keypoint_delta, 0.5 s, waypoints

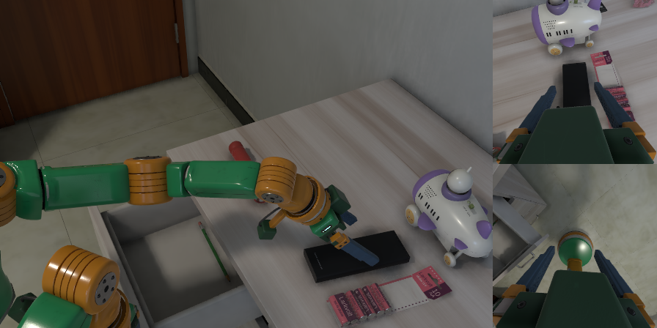R -153 637 289, 0 100 0, -30 0 -95, 80. L 187 683 564, 64 75 17, 25 0 -97, 77. Camera 902, 0 67 74, 100 0 0

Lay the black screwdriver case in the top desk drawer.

R500500500500500500500500500 L514540504
